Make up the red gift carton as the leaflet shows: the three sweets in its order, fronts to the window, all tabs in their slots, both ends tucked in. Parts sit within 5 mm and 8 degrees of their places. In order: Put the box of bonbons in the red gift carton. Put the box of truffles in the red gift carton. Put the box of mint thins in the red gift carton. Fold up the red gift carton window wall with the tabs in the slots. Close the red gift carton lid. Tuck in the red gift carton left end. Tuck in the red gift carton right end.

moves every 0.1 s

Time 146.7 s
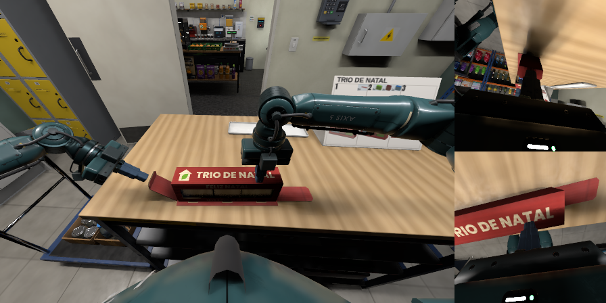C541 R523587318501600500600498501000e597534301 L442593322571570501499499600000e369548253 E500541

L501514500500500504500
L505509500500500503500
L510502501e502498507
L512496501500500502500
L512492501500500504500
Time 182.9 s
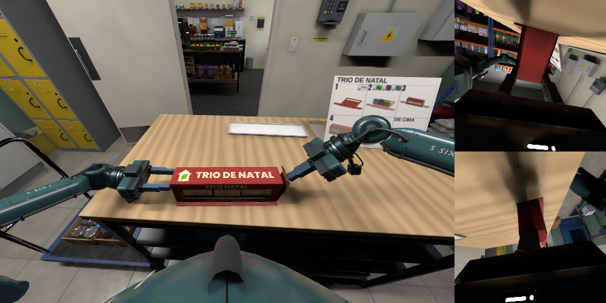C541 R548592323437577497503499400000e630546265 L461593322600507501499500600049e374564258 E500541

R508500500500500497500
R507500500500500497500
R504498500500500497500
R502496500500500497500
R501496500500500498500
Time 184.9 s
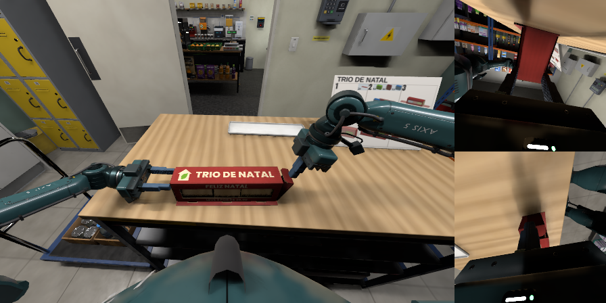C541 R550589323481598498502498400000e622538279 L461592322600507501499500600049e374564258 E500541

R499502500500500487500
R498502500500500486500
R497503500500500487500
R497503500500500490500
R498504500500500494500
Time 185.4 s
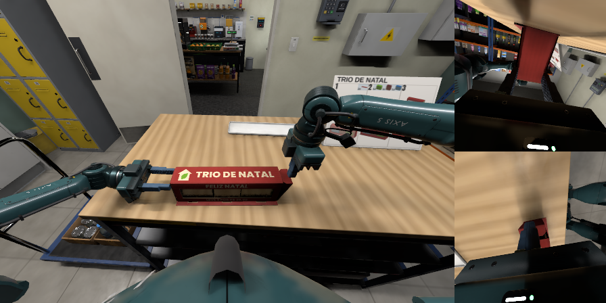C541 R549589324502600499501499400000e615534288 L462592322600507501499500600049e374564258 E500541

hold
hold
hold
hold
hold
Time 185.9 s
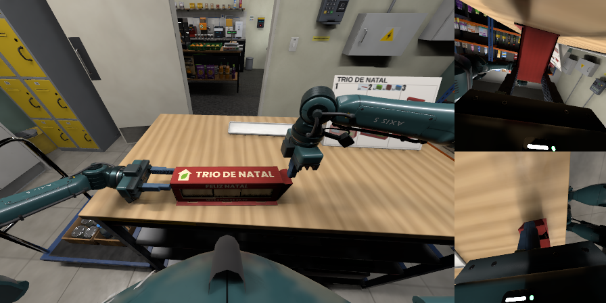C541 R549589324504600499501499400000e614534289 L462592322600507501499500600049e374564258 E500541

hold
hold
hold
hold
hold
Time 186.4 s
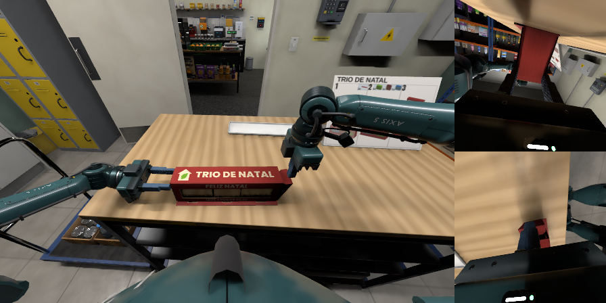C541 R549589324504600499501499400000e614534289 L462592322600507501499500600049e374564258 E500541

hold
hold
hold
hold
hold
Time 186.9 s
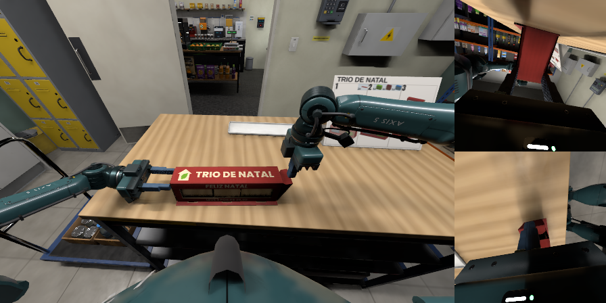C541 R549589324504600499501499400000e614534289 L461592322600507501499500600049e374564258 E500541

hold
hold
hold
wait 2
R499504499
R498504499
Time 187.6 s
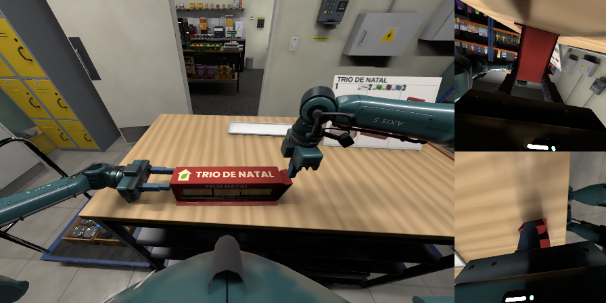C541 R549589324504600499501499400000e614534289 L461592322600507501499500600049e374564258 E500541

R496503499
R494503499499499500500
R494503499
R494503499
R494503499
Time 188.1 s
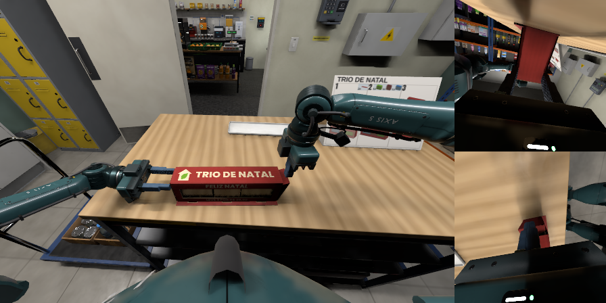C541 R546588324505600499501499400000e612533290 L461592322600507501499500600049e374564258 E500541

R494503499
R494503499
R495503499499500502500
R496503499499500506500e506501495
R499503499499500510500
